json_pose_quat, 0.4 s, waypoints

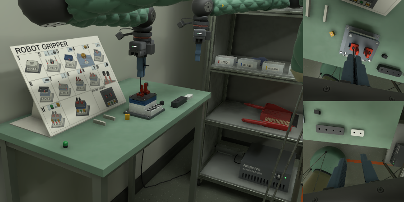R 667 -54 991, 0 0 -100, 68 -73 0, 30. L 658 247 957, 0 0 -100, 46 -89 0, 3. Base. Camera -242 906 1224, 74 -59 -32, -61 -79 4
{"right": {"position": [0.667, -0.054, 0.991], "rotation": [0.001, 0.931, 0.365, 0.002], "gripper": 0.030}, "left": {"position": [0.658, 0.247, 0.957], "rotation": [0.000, 0.972, 0.235, 0.001], "gripper": 0.003}, "base": [0.000, 0.000, 0.000]}

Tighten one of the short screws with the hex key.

{"right": {"position": [0.666, -0.054, 0.991]}, "left": {"position": [0.658, 0.248, 0.947], "gripper": 0.000}}
